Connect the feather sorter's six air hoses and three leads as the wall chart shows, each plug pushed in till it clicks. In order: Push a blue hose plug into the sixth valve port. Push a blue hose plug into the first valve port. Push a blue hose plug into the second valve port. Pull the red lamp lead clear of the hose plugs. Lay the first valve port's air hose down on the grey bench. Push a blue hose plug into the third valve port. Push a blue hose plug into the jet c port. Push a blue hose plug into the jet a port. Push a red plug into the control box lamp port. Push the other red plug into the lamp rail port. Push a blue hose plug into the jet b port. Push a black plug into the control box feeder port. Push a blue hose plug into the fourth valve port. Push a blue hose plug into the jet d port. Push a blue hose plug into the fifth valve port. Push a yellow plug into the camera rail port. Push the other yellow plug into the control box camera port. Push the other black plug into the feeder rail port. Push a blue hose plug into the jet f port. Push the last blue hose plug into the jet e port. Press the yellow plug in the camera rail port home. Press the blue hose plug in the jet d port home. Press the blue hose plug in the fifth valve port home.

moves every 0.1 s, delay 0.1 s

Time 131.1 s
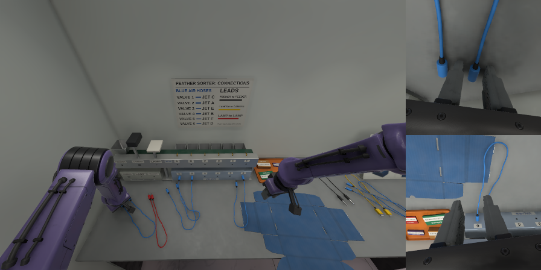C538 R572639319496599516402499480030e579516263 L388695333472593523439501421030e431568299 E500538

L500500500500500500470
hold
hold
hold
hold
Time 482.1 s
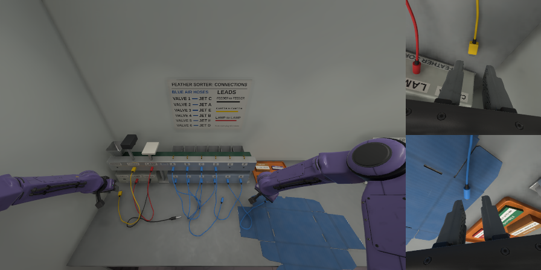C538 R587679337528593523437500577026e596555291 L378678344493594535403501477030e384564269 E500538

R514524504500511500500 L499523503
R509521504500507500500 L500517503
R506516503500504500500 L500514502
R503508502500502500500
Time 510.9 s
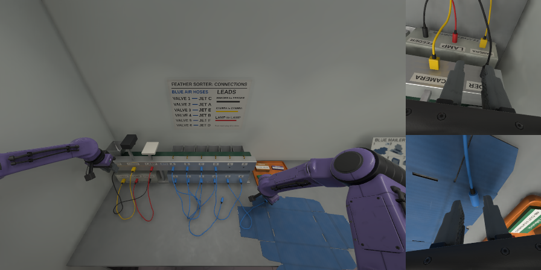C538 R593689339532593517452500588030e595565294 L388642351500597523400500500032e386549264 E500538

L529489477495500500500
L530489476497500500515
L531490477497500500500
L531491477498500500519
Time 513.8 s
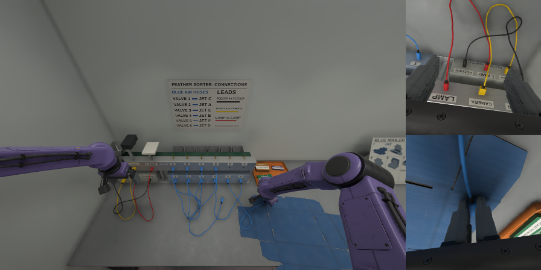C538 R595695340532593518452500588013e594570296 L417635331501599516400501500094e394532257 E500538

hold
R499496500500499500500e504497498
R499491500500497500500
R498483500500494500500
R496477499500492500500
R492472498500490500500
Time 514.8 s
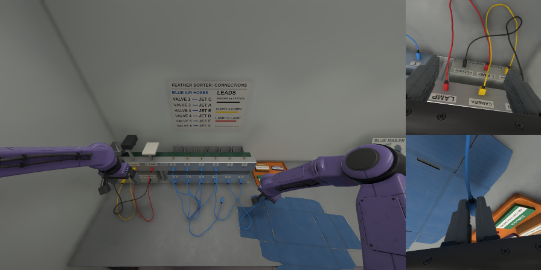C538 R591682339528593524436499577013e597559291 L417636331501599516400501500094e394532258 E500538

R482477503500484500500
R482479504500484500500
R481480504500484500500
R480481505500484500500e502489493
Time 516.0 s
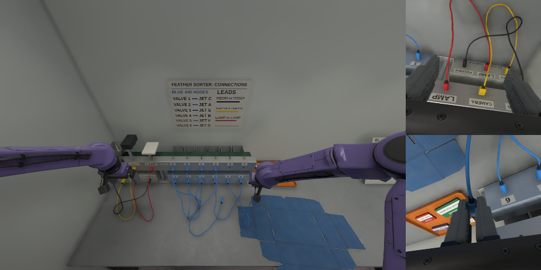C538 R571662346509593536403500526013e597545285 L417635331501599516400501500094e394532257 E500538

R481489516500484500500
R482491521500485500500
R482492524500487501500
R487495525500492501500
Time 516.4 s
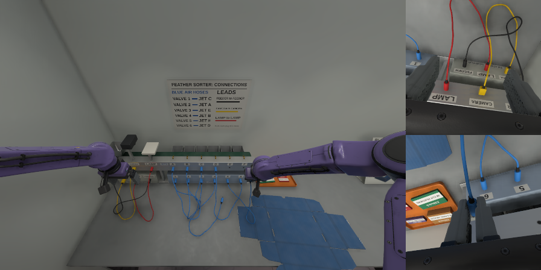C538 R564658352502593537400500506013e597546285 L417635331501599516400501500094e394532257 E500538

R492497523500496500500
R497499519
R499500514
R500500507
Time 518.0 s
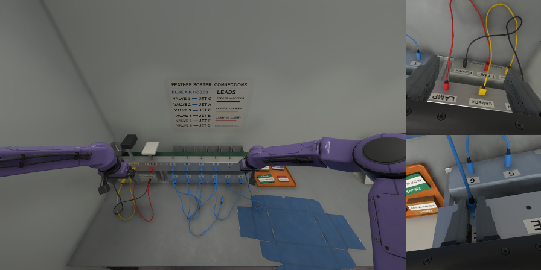C538 R560656363499593537400500498013e595551289 L417635331501599516400501500094e394532257 E500538

R501499505
hold
hold
hold
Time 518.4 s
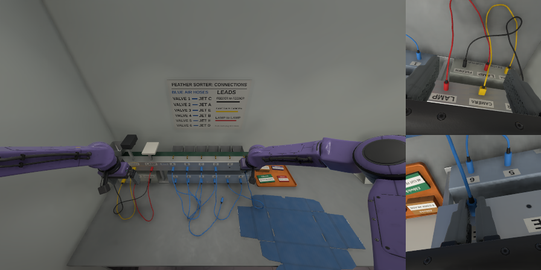C538 R561656364499593536400500498013e596553290 L417635331501599516400501500094e394532257 E500538

R500499504
R500500505
R500500506
R500500507
R500500508
R500500508
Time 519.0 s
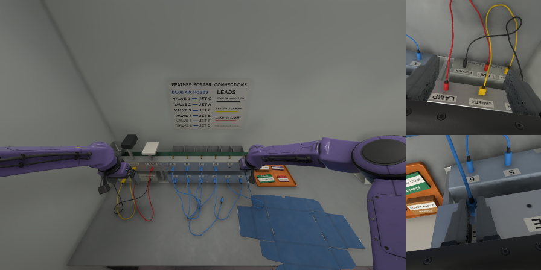C538 R561656365499593536400500498013e595553291 L417635331501599516400501500094e394532258 E500538

R500500509
R500500508
hold
hold
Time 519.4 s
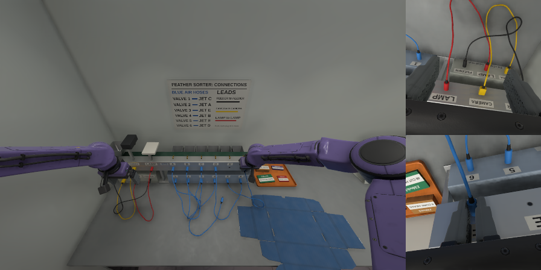C538 R560656366499593536400500498013e595554291 L417635331501599516400501500094e394532258 E500538

hold
R500500505
R500500503
R500499501
R500499499
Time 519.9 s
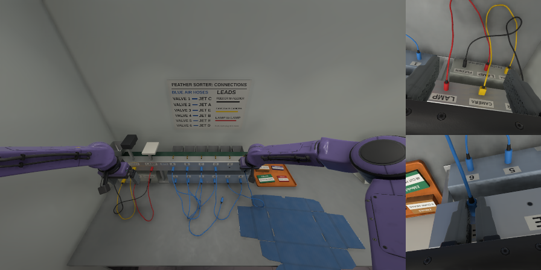C538 R561656366499593536400500498013e595553291 L417635331501599516400501500094e394532258 E500538

R500499498
R499499496
hold
hold
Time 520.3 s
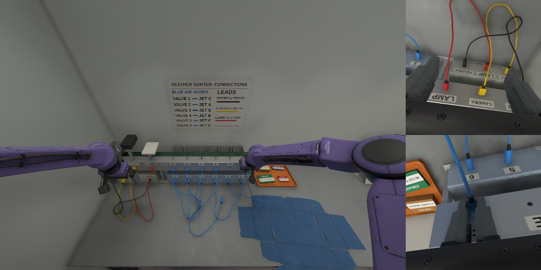C538 R561656365499593537400500498013e595552289 L417635331501599515400501500094e394532257 E500538

hold
R499499497
R500499499499499500514
R500499499499499500513
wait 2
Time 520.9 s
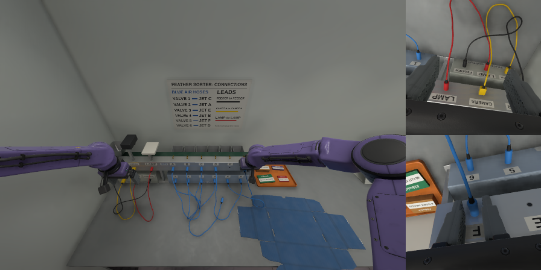C538 R561656365499593537400500498026e595552290 L417635331501599516400501500094e394532257 E500538

R500500500
R500495497
R500488493
R499480488
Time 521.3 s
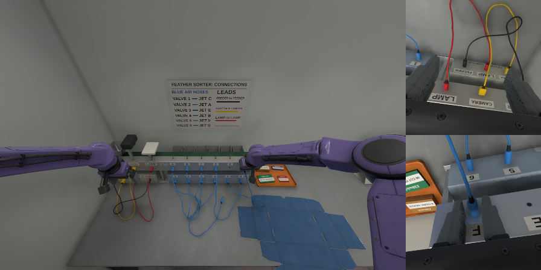C538 R561656364499593536400500498026e595552289 L417635331501599516400501500094e394532257 E500538

R497478483500501500500
R491483476500502500500e502480487
R485491469500503500500
R479496466499504500500
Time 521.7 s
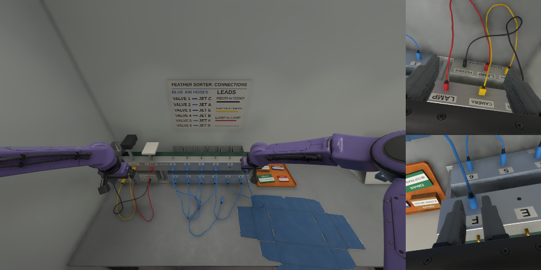C538 R559649359499593537400500499026e597545285 L417635331501599516400501500094e394532257 E500538

R476498467499505500500
R473503470499506500500e478485502
R471510473500507500500
R472518476500507500500
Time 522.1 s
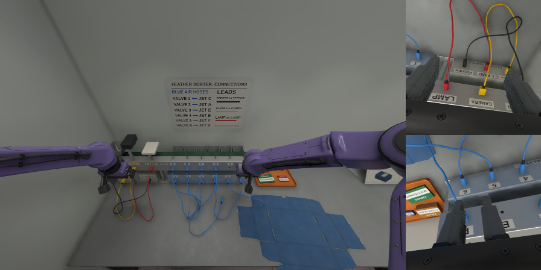C538 R551648347501593536400500505026e591538284 L417635331501599516400501500094e394532257 E500538

R475524478500506500500
R478529480499505501500e474511515
R481532482500505501500
R483535485500506501500
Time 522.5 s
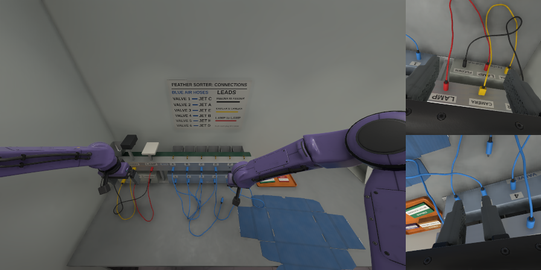C538 R542656338504593536401500513026e579539288 L417635331501599516400501500094e395532257 E500538

R484536488500506500500
R485538493500506500500e479529518
R487539497500505500500
R489539503500505500500
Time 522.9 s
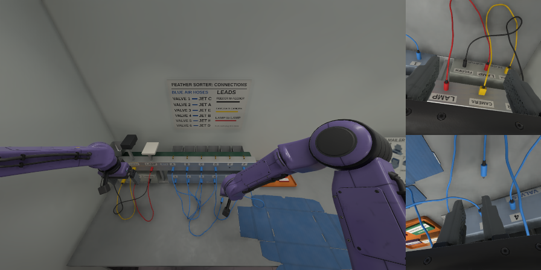C538 R536669334507593536402500520026e570547294 L417635331501599516400501500094e394532257 E500538

R490538508500505500500
R492534510500504500500
R493529510500503500500
R495522508501502500500
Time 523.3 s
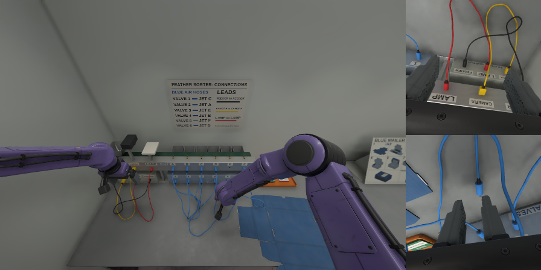C538 R532683335509593535404500526026e563560299 L417635331501599516400501500094e394532257 E500538

R497516506
R499508504501501501500
hold
R500500501
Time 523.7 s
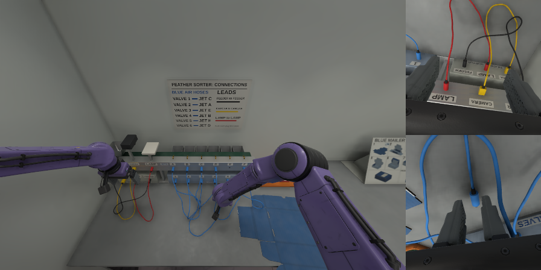C538 R531690338510593535404500528026e561566301 L417635331501599516400501500094e394532257 E500538

hold
hold
R500502500500500500503
R501504501
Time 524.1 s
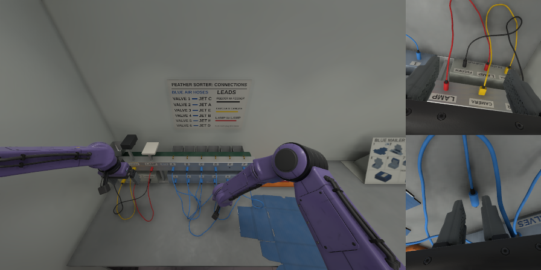C538 R530690338510593535404499529026e561566301 L417635331501599516400501500094e394532257 E500538

R500508502500501499495e500509501
R500510502500502499500
R500511502
R500509503500501500500
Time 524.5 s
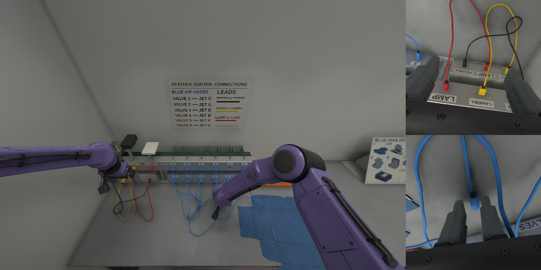C538 R530692339511593535405500530024e561568301 L417635331501599516400501500094e394532257 E500538

R500508503500501500500
R500506502
R500504501
hold
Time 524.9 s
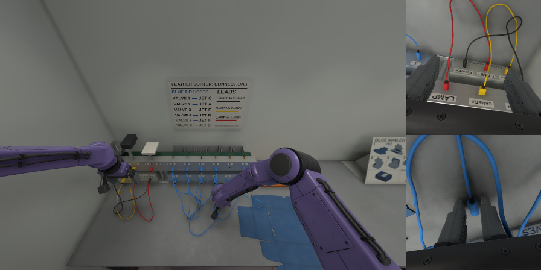C538 R530695340511593535405500531024e560571301 L417635331501599516400501500094e394532257 E500538

hold
R500501500500500500476
hold
R501501500
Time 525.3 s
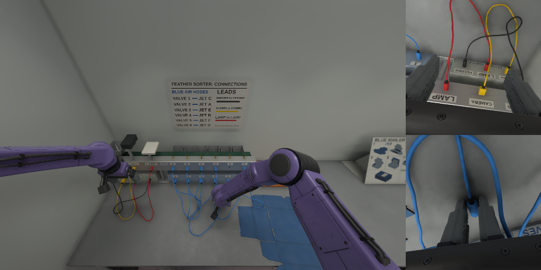C538 R530695340511593535405500531013e560572301 L417635331501599516400501500094e394532257 E500538

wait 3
R502497499
R504493498500499500500
R506487497500497500500
R508483496500495500500
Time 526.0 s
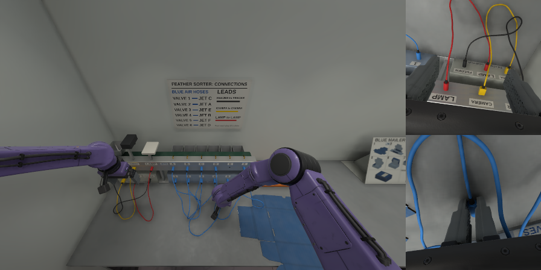C538 R531694339511593535405500531012e560571301 L417635331501599516400501500094e394532257 E500538

R510478497500495500500
R511475498500494500500
R511474500500494500500
R510474502500493500500
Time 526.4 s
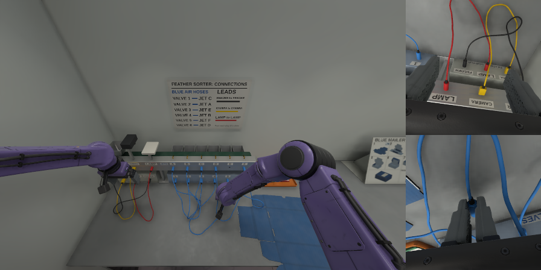C538 R534687338509593536403499525012e564563300 L417635331501599516400501500094e394532257 E500538

R509473504500493500500e516478493
R509473505500493499500
R509473506499493500500
R509474507499493500500
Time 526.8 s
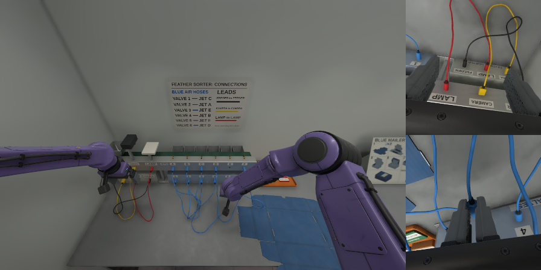C538 R538678340506593537401500516012e570555297 L417635331501599516400501500094e394532257 E500538

R508474509500493500500
R507475510500493500500
R506476513500494500500
R504477515500495500500
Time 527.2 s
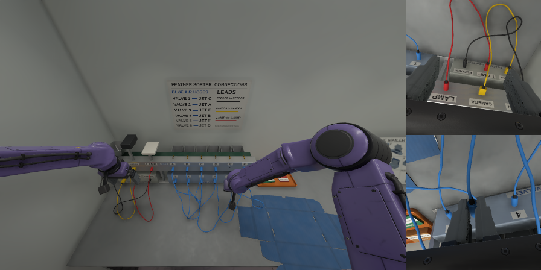C538 R541668343502593537400500507012e574547294 L417635331501599516400501500094e394532257 E500538

R502479518500496500500
R500480520500496500500e511498497
R499484522500497500500
R499488524500498500500
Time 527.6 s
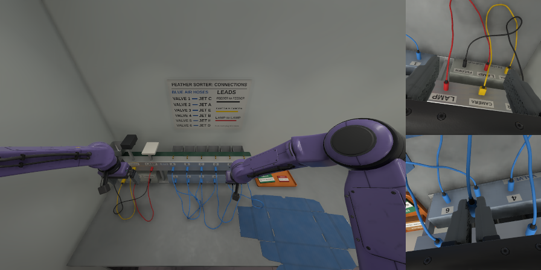C538 R542660349500593537400500501012e578544292 L417635331501599516400501500094e394532257 E500538

R499493523
R500496521500499500500
R500498517
R501499512
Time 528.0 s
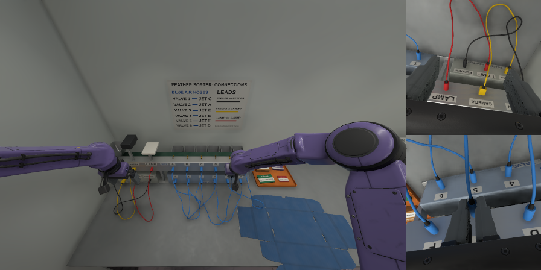C538 R541657357499593536400500499012e579547293 L417635331501599516400501500094e394532257 E500538

R501499507
hold
hold
hold
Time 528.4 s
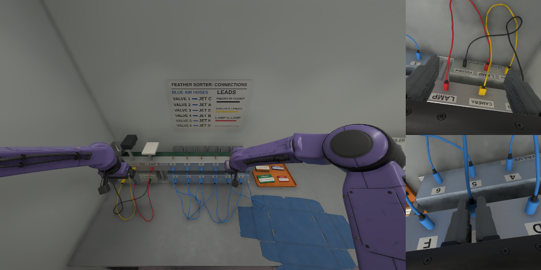C538 R541657361499593537400500499012e580549293 L417635331501599516400501500094e394532257 E500538

R499500501
R499499502
R498499503
R498499502
hold
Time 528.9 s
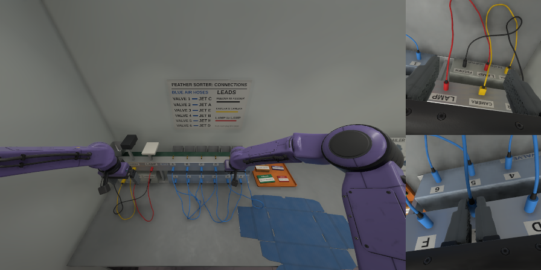C538 R541657361499593536400500499012e580549294 L417635331501599516400501500094e394532257 E500538

hold
hold
R500500502
R500500503
R500500503
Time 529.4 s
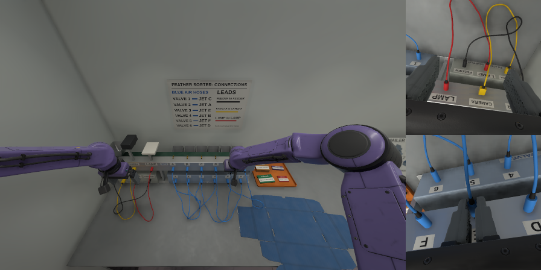C538 R540657362499593537400500499012e579549294 L417635331501599516400501500094e394532257 E500538

R499500503
R499500504
R499500504
R499500504
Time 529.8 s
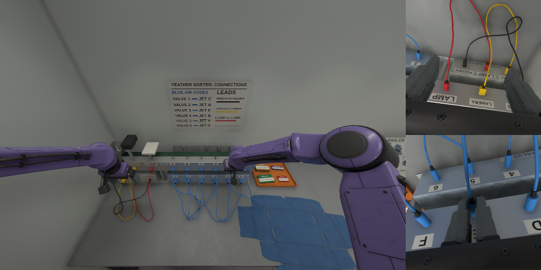C538 R540657363499593536400500499012e579550294 L417635331501599516400501500094e394532258 E500538

R500500505
hold
hold
hold
